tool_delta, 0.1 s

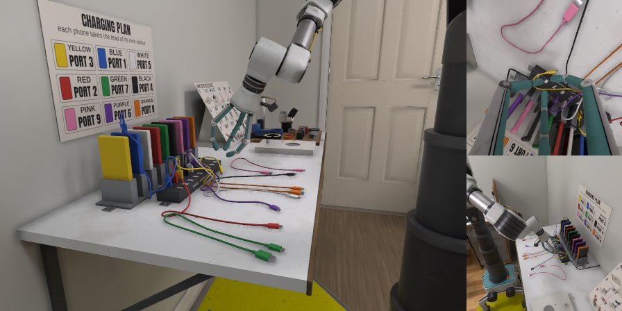R -30 205 881, -39 87 31, -33 18 -93, 23, tips 0 -9 199, 19 11 200, -19 11 200. Base. Camera 286, 0 25 97, 100 2 0

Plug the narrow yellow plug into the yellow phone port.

R499500505505505478501i500500500m500500500 B500500500
